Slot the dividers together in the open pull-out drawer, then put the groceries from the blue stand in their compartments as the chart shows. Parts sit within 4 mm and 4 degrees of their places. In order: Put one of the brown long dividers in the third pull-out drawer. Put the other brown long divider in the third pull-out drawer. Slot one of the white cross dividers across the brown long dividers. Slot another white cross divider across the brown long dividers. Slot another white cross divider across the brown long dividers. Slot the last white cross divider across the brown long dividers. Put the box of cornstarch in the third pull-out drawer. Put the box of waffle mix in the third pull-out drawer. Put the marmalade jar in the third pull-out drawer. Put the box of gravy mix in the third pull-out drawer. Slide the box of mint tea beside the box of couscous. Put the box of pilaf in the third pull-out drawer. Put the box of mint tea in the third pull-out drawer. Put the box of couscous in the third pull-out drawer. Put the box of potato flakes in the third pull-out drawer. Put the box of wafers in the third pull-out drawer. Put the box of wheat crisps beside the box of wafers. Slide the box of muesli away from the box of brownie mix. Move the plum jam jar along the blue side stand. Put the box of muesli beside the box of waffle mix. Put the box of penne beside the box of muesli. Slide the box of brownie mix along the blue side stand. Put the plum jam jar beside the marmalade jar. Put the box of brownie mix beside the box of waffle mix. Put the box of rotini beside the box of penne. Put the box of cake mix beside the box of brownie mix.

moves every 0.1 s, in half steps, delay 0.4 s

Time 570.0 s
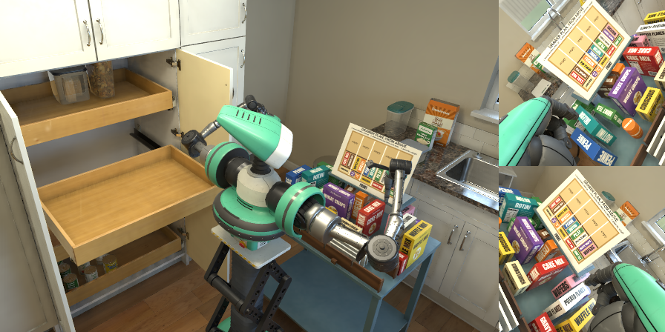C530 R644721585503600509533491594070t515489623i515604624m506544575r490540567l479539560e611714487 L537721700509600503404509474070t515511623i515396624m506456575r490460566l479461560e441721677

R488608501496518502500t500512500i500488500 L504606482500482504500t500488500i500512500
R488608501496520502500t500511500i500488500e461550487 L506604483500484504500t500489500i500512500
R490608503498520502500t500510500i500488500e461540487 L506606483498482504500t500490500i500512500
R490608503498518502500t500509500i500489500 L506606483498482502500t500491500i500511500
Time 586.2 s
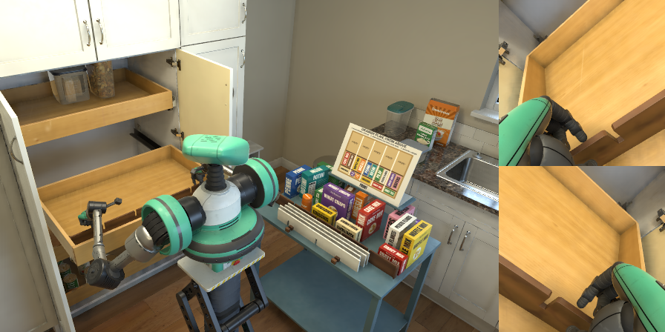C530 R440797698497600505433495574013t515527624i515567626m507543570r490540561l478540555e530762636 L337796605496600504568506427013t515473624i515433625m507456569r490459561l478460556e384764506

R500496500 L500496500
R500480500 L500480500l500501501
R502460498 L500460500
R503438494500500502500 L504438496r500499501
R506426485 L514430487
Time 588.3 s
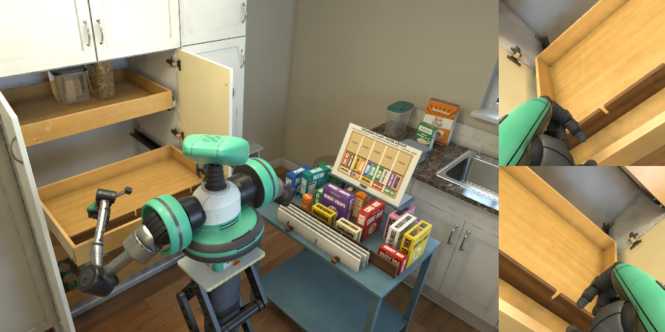C530 R449771677488599512433483572013t515527624i515567626m507543574r490540566l478539559e548758631 L356773589500600500568500427013t515473624i515433625m507457574r490460566l478461560e382759494

B503497454
B503497446
B504497439
B504496433
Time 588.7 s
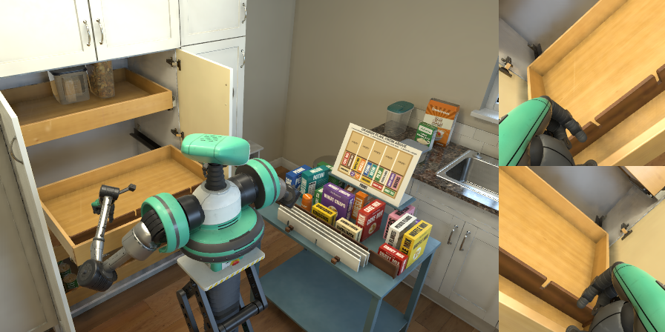C530 R458771679489599513438483577013t515527624i515567626m507543574r490540566l478539559e552758628 L359773598500600500563500422013t515473624i515433625m507457574r490460566l478461560e379759499

B504496427
B504495422
B505495418
B505495415
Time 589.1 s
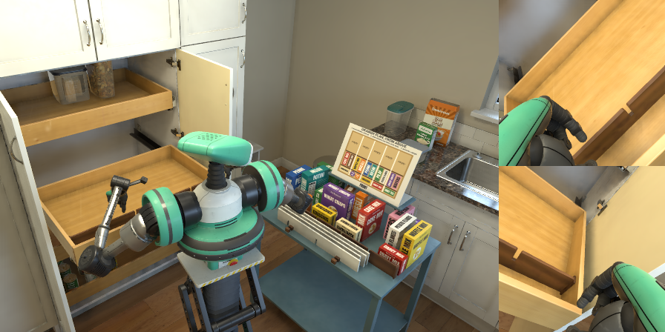C530 R480771682492599514451483586013t515527624i515567626m507543574r490540566l478539559e564758618 L370773618500600500550500413013t515473624i515433625m507457574r490460566l478461560e374759516

B505495413
B505495413
B505495413
B505495413
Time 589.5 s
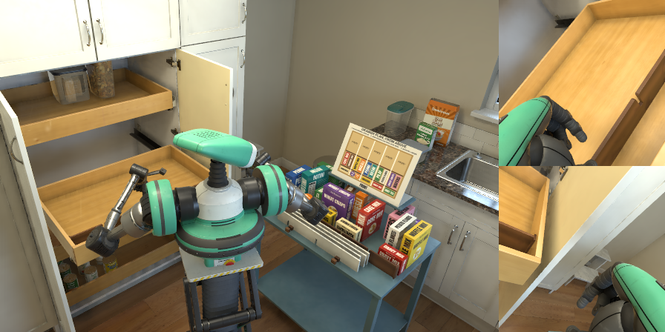C530 R511771681495599516471483594013t515527624i515567626m507543574r490540566l478539559e579758600 L390773643500600500530500404013t515473624i515433625m507457574r490460566l478461560e371759542

B505495415
B505495418
B505496422
B505496427
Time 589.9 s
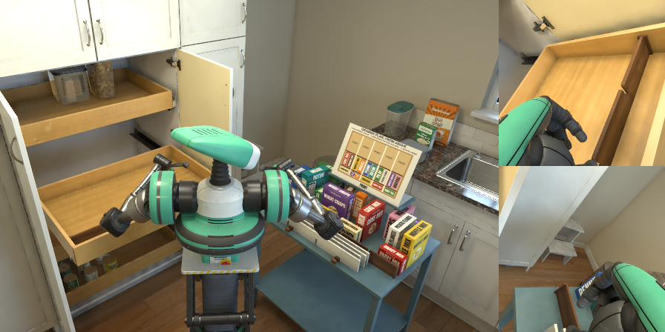C530 R545771672499599517495483598013t515527624i515567626m507543574r490540566l478539559e590758577 L417773665500600500505500400013t515473624i515433625m507457574r490460566l478461560e374759572

B504496432
B503496438
B503497445
B503497453
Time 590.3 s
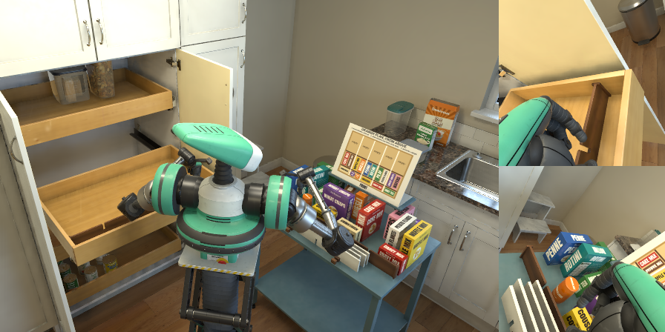C530 R573771656503599517518483597013t515527624i515567626m507543574r490540566l478539559e595758553 L447773679500600500482500402013t515473624i515433625m507457574r490460566l478461560e384759598

B503498461
B502498469
B501499478
B500499487
